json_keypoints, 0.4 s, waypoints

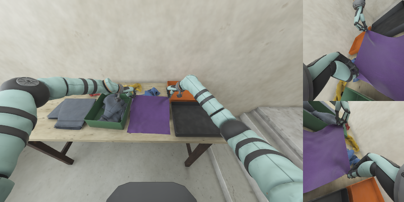R 641 -124 955, 6 4 -100, 73 68 7, 0, tips 11 35 106, 15 41 105, 4 38 105. L 638 128 954, 16 -17 -97, -62 75 -23, 0, tips 11 -35 103, 17 -45 105, 3 -46 105. Base. Head 0 40. Camera 117 0 1428, 71 0 -70, 0 -100 0
{"right": {"points": [634.2, -128.7, 1074.7, 633.9, -130.8, 954.3, 648.5, -117.2, 955.7], "thumb": [11.1, 34.6, 105.7], "index": [14.6, 41.4, 104.9], "middle": [3.7, 37.8, 105.5]}, "left": {"points": [619.1, 147.8, 1070.9, 631.9, 135.0, 951.9, 644.4, 120.1, 956.5], "thumb": [11.5, -35.3, 102.9], "index": [17.0, -45.2, 104.9], "middle": [3.3, -46.5, 105.0]}, "base": [0.0, 0.0, 0.000], "head": [0.000, 0.699]}

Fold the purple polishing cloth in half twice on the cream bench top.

{"right": {"points": [623.6, -129.3, 1104.9, 621.9, -133.2, 984.6, 632.3, -116.2, 985.5], "thumb": [13.8, 51.1, 100.9], "index": [16.1, 30.3, 101.2], "middle": [3.4, 34.4, 103.6]}, "left": {"points": [616.5, 142.8, 1103.5, 621.5, 136.1, 983.3, 630.6, 118.5, 986.4], "thumb": [13.6, -43.2, 99.9], "index": [16.8, -39.5, 102.7], "middle": [4.1, -42.8, 103.6]}, "base": [-0.1, 0.0, 0.000]}
